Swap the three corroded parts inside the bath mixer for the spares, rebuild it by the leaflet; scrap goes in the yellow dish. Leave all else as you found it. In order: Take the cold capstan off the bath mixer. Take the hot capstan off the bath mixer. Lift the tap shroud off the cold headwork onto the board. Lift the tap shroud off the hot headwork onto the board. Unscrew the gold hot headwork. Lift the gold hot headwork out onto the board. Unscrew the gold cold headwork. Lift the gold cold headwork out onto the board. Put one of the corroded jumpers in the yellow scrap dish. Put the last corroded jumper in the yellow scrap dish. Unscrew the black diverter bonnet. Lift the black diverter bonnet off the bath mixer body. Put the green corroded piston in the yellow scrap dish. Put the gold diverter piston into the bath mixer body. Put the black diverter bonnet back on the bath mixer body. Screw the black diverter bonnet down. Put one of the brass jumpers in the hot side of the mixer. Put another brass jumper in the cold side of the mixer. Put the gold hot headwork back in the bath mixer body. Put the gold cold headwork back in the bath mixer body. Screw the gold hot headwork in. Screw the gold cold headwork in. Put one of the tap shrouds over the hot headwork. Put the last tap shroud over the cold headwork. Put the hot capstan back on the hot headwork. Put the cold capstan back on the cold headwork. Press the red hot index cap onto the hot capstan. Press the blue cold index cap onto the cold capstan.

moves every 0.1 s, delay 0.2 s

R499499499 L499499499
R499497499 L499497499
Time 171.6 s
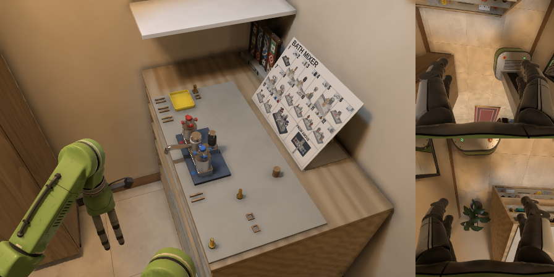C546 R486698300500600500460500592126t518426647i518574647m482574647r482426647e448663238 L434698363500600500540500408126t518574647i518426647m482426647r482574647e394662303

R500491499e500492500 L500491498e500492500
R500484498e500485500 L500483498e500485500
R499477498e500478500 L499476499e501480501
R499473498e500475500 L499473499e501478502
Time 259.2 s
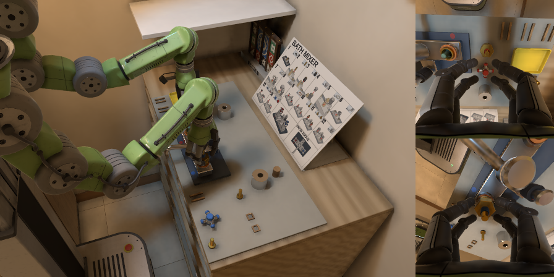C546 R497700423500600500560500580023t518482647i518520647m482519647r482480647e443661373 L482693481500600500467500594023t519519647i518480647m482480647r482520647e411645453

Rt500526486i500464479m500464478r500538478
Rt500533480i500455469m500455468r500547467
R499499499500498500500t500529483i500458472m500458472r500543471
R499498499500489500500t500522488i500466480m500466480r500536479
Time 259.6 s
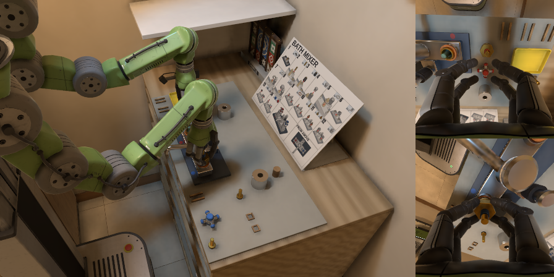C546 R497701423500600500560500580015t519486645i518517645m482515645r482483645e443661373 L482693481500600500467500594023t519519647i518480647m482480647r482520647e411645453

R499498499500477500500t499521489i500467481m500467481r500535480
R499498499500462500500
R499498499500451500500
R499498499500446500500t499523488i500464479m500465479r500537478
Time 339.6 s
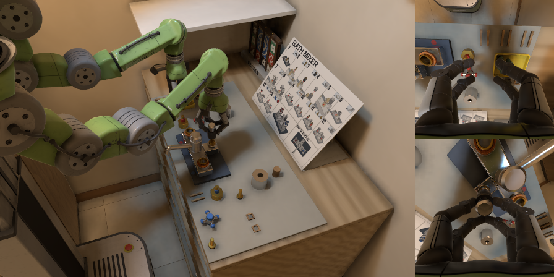C546 R506693450500600500404500527024t518480646i518520646m482505642r482494642e455643393 L473693493500600500467500595037t519526647i518474646m482474647r482526647e406639455

hold
R500502498t500521492i499470487m500486493r500514493
R501505497t500528487i499461479m500477486r500523486
R500510497t500528486i499460478m500476485r500524485
R499514498t500529486i499460478
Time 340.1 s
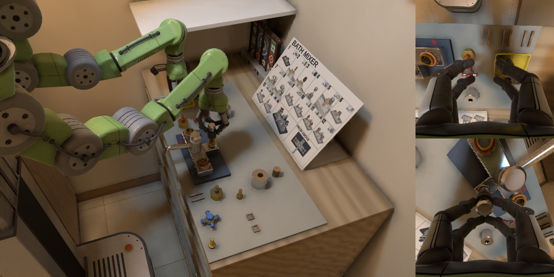C546 R506695450500600500404500527023t518481646i518520646m482505642r482495641e455643393 L473693493500600500467500595037t519526647i518474646m482474647r482526647e406639455

R499512498t500528486i499461479m500478486r500523486
R500507498t500527487i499462480m500479487r500522487
R500503498500502500500t500526488i499462481r500521488
R500500498500507500500i499463481m500480488
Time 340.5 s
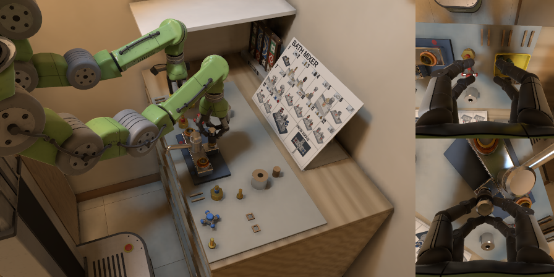C546 R507699449500600500404500527023t518481646i518520646m482505641r482495641e455644392 L473693493500600500467500595037t519526647i518474646m482474647r482526647e406639455

R502499497500520500500i499463481r500520488
R504499496500535500500t501525489i499464482r500520489
R505499494500547500500i499464482m500481489
R505499492500554499500t500519492i499472488m500485492r500515492
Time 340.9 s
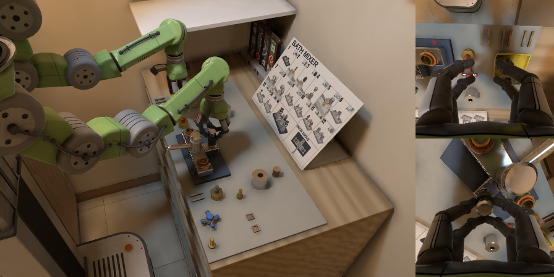C546 R508700449500600500416500554023t518481646i518520646m482505642r482495642e455644392 L473693493500600500467500595037t519526647i518474646m482474647r482526647e406639455

R503499491500556499500t499507498i500490497m500495498r500505498
R502500490500557500500t499500500i500499500m500499500r500501500
R500500490500557500500m500499500r500501500
R499500490500556500500i500499500r500501499
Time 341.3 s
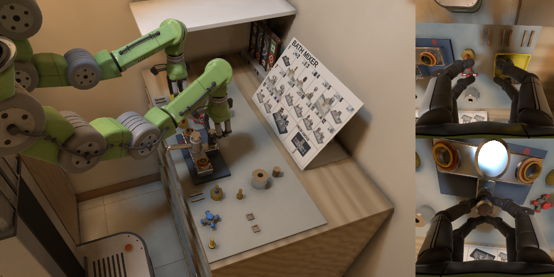C546 R510700446500600500471500596025t518480646i518521647m482506642r482494642e456646391 L473693493500600500467500595037t519526647i518474646m482474647r482526647e406639455

R497500491500551500500
R497500493500542500500t500499499i500501499m500501499r500499499
R498500496500523500500t501492499i500508499m500512501r500488501
R499499499500502500500t501491500i500509500m500517503r500484503
